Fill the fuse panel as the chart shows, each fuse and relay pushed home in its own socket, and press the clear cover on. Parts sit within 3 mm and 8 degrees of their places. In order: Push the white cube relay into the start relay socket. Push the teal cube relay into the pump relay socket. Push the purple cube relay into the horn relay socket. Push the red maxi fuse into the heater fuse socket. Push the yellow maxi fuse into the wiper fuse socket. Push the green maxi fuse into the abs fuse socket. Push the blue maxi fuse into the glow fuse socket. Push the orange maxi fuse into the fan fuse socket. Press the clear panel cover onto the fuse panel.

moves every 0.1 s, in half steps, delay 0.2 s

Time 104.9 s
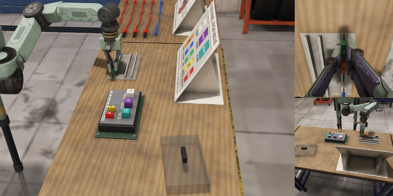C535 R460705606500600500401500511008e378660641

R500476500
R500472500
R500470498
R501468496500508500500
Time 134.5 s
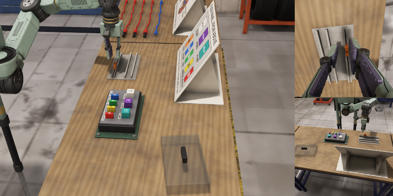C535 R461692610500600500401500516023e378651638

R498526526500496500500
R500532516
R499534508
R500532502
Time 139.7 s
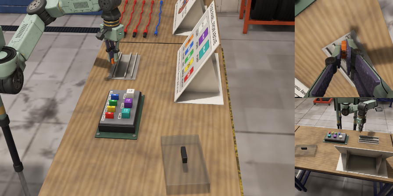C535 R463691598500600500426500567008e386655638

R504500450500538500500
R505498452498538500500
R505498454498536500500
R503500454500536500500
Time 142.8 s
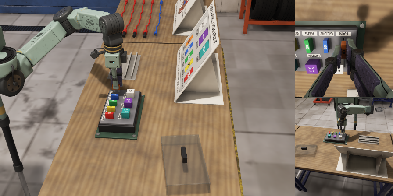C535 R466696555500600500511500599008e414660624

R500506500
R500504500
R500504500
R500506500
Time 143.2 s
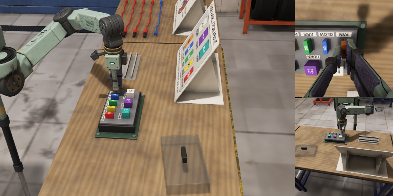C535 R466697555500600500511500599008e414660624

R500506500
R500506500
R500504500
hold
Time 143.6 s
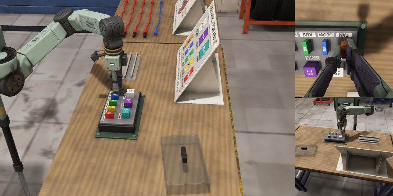C535 R466698555500600500511500599008e414661625

R500502500
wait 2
R500504500
R500506500
R500508500
R500510500
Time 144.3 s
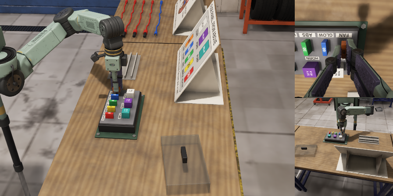C535 R466698555500600500511500599008e414661625

R500510500
R500510500
R500512500
R500514500
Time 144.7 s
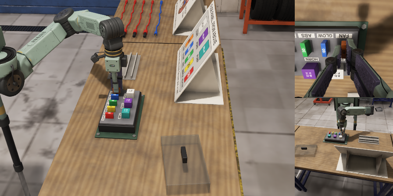C535 R466699555500600500511500599008e414662625

R500516500
R500518500
R500518500
R500516500
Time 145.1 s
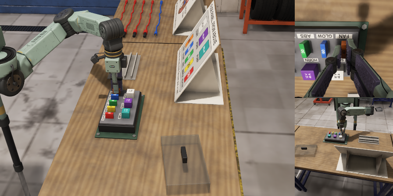C535 R466700555501600500511500599008e414662625

R500518500
R500520498
R500522498
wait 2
R500516500
R500512498
R500506498
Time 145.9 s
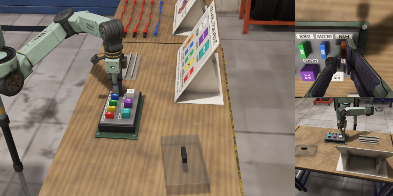C535 R466700555501600500511500599008e415662625

R500500498
R500498498
hold
hold
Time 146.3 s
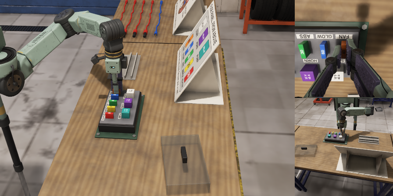C535 R466700555500600500511500599008e415662625

hold
hold
hold
hold
R500496498
R500494498
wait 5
R500500500500500500500
hold
hold
hold
R500500500500500500514
hold
hold
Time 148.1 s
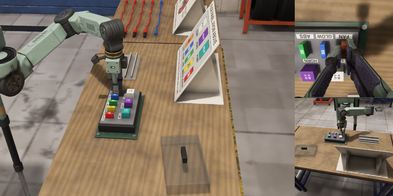C535 R466700555500600500511500599008e415662625

hold
R500494500
R500482500
R500470500
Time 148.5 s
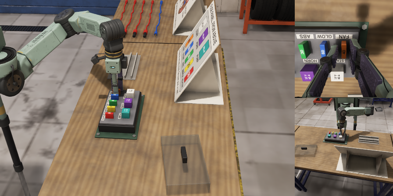C535 R466700555500600500511500599022e415662625

R500460500
R500458498
R500460498
R500470500
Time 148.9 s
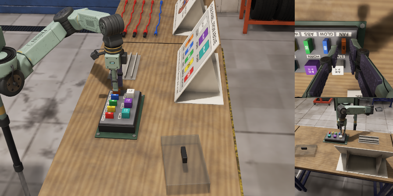C535 R466693555500600500511500599022e415658623

R500486500
hold
hold
hold
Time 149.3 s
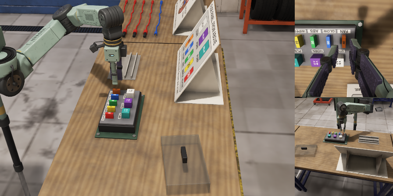C535 R466688555500600500511500599022e415656622

B500499500
B502495500
B504489500
B507482500
B509476500
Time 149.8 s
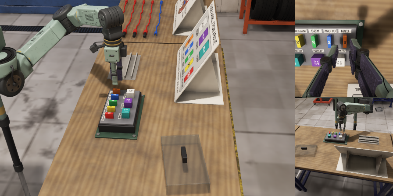C535 R467688553500600500511500599022e415656620

B510471500
B512467500
B513463500
B515460500
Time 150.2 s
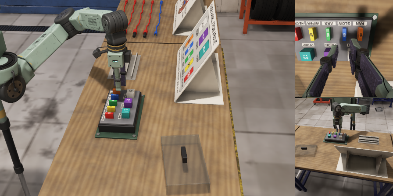C535 R472688539500600500511500599022e420656609

B515459500
B515459500
B514460500
R500500502498500500500 B514460500
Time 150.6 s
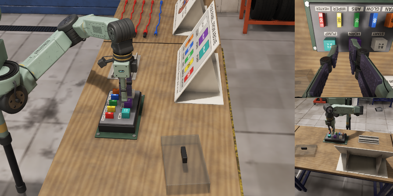C535 R478688521500600500511500599022e426656591

R500500500 B514463500
B512467500
B510472500
B508477500
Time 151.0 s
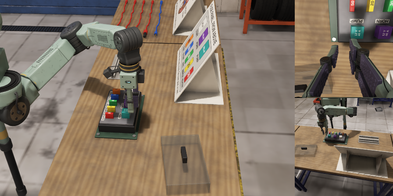C535 R483688507500600500511500599022e431657575

B506483500
B504489500
hold
hold
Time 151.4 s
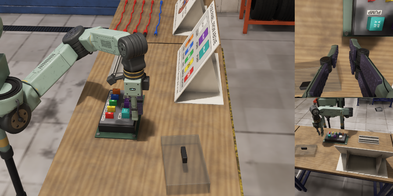C535 R486688500500600500511500599022e434657567

hold
R503500496500496500500
R507500493500492500504
R509500491500488500500
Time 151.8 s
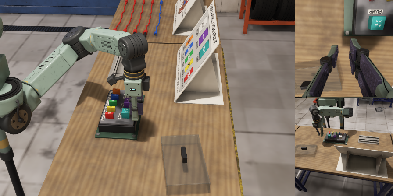C535 R486688499500600500510500600022e434656567

R509502491500486500500
R512502488500482500500
R514502486500480500500
R517502484500478500500
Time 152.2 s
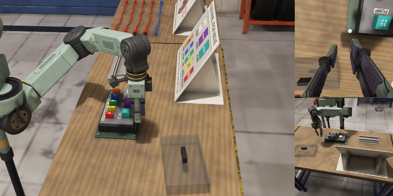C535 R489689497500600500499500600026e436655565

R521502483500474500500
R523502481500472500500
R523502479500470498504
R524502477500468498500
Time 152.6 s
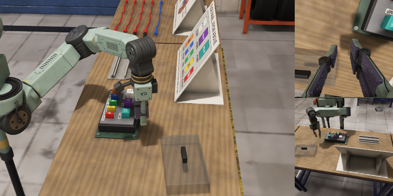C535 R493689494499600500481500598026e439653561

R524502477500468500500
R526502476500466500500
R526502474500464500500
R529502472500464498500
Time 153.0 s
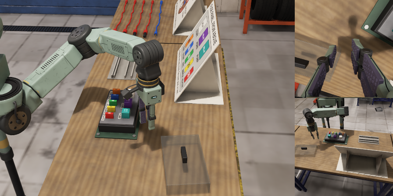C535 R498690489500600500457500590030e442650556

R530504472500462498500
R530504472498460498505
R528504474498462500503
R528504474500462500500e525508471
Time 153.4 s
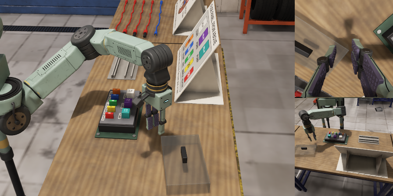C535 R505690482500600500431500572036e446648549

R529504472500462498500e527514470
R529504472500462498500
R528502476500464500503
R526500476500466500500
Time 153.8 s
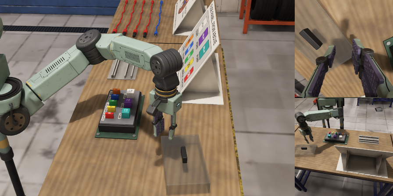C535 R511691477500600500415500553033e451650542

R526504476500468498503
R524504477500468498500
R523502479500470500500
R521500479500472500500
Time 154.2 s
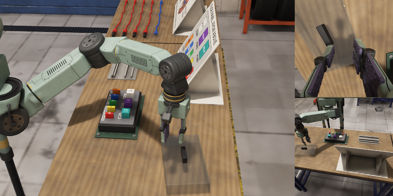C535 R516692472500600500405500530037e455649535

R519502481500474498500
R517502484500476498500
R516502486498478498505
R514502486498482500500
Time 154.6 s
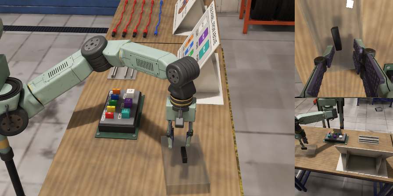C535 R521692468500600500400500508037e457649529

R512502488500484500500
R509502491500488500496
R507500493500490498500
R505500497
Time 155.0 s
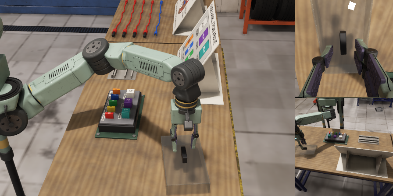C535 R523692465500600500400500499042e458649526

hold
hold
R500500500
hold
hold
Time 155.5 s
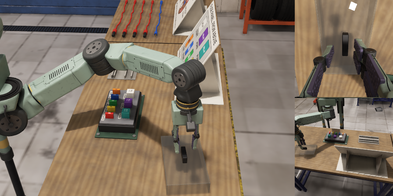C535 R524692465501600500400501496039e458649525

hold
R500506500500500500503
R500514502500500500494
R498522502
R498526502500500500485
R498528502
R496526501
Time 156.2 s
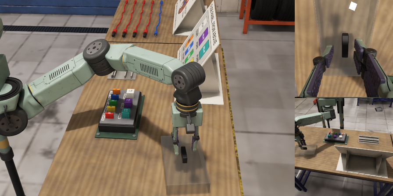C535 R523696465501600500400501496031e459651527

R498522502
R500516502
R500508502
R500504500500502502503
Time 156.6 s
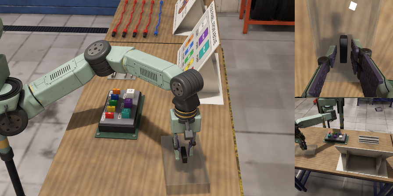C535 R523701465501600500400501496028e459653528

hold
R500500500500500500497
hold
hold
